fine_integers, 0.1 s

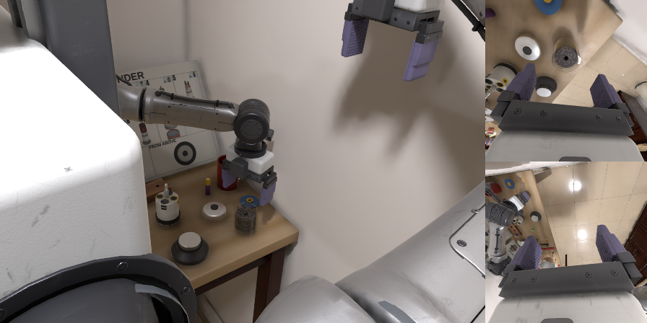R 527 39 508, 0 0 -100, 0 -100 0, 94. L 520 298 122, 0 0 -100, 28 -96 0, 94. Base. Camera 29 -279 692, 53 65 -55, 79 -61 5
52656,3905,50774,31413,0,-1,9400,52045,29769,12151,31075,4444,-37,9400,0,0,0

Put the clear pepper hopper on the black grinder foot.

52649,3892,50763,31416,1,1,9400,52005,29861,8851,31079,4432,2,7400,-10,4,0
